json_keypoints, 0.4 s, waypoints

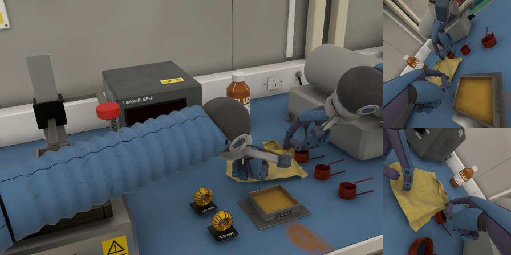R 771 -210 9, 9 -10 -99, 99 9 8, 0, tips 35 90 107, 29 119 142, 6 31 68, -9 29 61. L 717 -21 6, 6 -6 -100, -74 67 -8, 0, tips 34 -90 106, 30 -117 142, 6 -31 68, -9 -28 61. Camera 144 291 463, 86 -29 -43, -35 -94 -5
{"right": {"points": [760.5, -197.5, 127.8, 761.0, -210.8, 8.1, 780.9, -209.1, 9.7], "thumb": [34.9, 89.8, 106.7], "index": [29.1, 118.8, 141.8], "middle": [5.8, 30.9, 67.5], "ring": [-8.6, 28.6, 61.1]}, "left": {"points": [709.9, -14.0, 125.6, 710.0, -14.1, 5.2, 724.8, -27.4, 6.9], "thumb": [34.3, -89.8, 106.4], "index": [29.6, -117.3, 141.9], "middle": [5.8, -30.7, 67.8], "ring": [-8.6, -28.4, 61.4]}}

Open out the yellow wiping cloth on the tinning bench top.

{"right": {"points": [764.2, -200.1, 125.9, 763.7, -213.9, 6.2, 783.6, -212.4, 7.7], "thumb": [35.1, 89.7, 106.8], "index": [29.0, 116.6, 142.8], "middle": [5.8, 30.9, 67.4], "ring": [-8.6, 27.8, 61.7]}, "left": {"points": [711.0, -15.3, 121.2, 709.1, -13.0, 0.8, 723.9, -26.4, 2.0], "thumb": [34.4, -89.7, 106.4], "index": [28.6, -109.3, 144.9], "middle": [5.8, -30.7, 67.7], "ring": [-8.6, -28.4, 61.6]}}
